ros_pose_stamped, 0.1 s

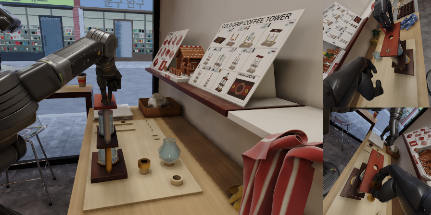R 437 -13 1094, 0 -1 -100, -8 100 -1, 22, tips 14 27 124, 24 65 125, 6 63 126, -10 40 61, -21 40 55. L 363 253 1093, 0 0 -100, -82 57 0, 11, tips 17 -28 107, 17 -65 108, 7 -43 74, -10 -40 66, -22 -39 59. Base. Camera 642 -770 1281, 0 96 -27, 100 1 2
right_pose: {position: {x: 0.4366, y: -0.0131, z: 1.0935}, orientation: {x: 0.040, y: -0.999, z: 0.006, w: 0.000}}
right_gripper: {position: 0.0222}
right_thumb: {thumb_x: 0.0140, thumb_y: 0.0268, thumb_z: 0.1243}
right_index: {index_x: 0.0240, index_y: 0.0653, index_z: 0.1255}
right_middle: {middle_x: 0.0058, middle_y: 0.0629, middle_z: 0.1256}
right_ring: {ring_x: -0.0098, ring_y: 0.0399, ring_z: 0.0611}
right_little: {little_x: -0.0208, little_y: 0.0397, little_z: 0.0545}
left_pose: {position: {x: 0.3626, y: 0.2529, z: 1.0932}, orientation: {x: 0.462, y: -0.887, z: 0.000, w: 0.001}}
left_gripper: {position: 0.0111}
left_thumb: {thumb_x: 0.0171, thumb_y: -0.0281, thumb_z: 0.1065}
left_index: {index_x: 0.0174, index_y: -0.0653, index_z: 0.1080}
left_middle: {middle_x: 0.0065, middle_y: -0.0431, middle_z: 0.0739}
left_ring: {ring_x: -0.0096, ring_y: -0.0402, ring_z: 0.0657}
left_little: {little_x: -0.0216, little_y: -0.0391, little_z: 0.0592}
base: {forward: 0.0000, left: 0.0000, turn_left: 0.000}

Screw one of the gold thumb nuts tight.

right_pose: {position: {x: 0.4355, y: -0.0132, z: 1.0936}, orientation: {x: -0.203, y: -0.979, z: 0.001, w: 0.002}}
right_gripper: {position: 0.0071}
right_thumb: {thumb_x: 0.0168, thumb_y: 0.0381, thumb_z: 0.1212}
right_index: {index_x: 0.0231, index_y: 0.0592, index_z: 0.1242}
right_middle: {middle_x: 0.0058, middle_y: 0.0580, middle_z: 0.1241}
right_ring: {ring_x: -0.0098, ring_y: 0.0409, ring_z: 0.0581}
right_little: {little_x: -0.0207, little_y: 0.0397, little_z: 0.0525}
left_pose: {position: {x: 0.3625, y: 0.2530, z: 1.0933}, orientation: {x: 0.462, y: -0.887, z: -0.001, w: 0.001}}
left_gripper: {position: 0.0114}
left_thumb: {thumb_x: 0.0170, thumb_y: -0.0282, thumb_z: 0.1065}
left_index: {index_x: 0.0171, index_y: -0.0650, index_z: 0.1080}
left_middle: {middle_x: 0.0065, middle_y: -0.0433, middle_z: 0.0736}
left_ring: {ring_x: -0.0097, ring_y: -0.0401, ring_z: 0.0657}
left_little: {little_x: -0.0214, little_y: -0.0391, little_z: 0.0593}
base: {forward: 0.0000, left: -0.0001, turn_left: 0.000}
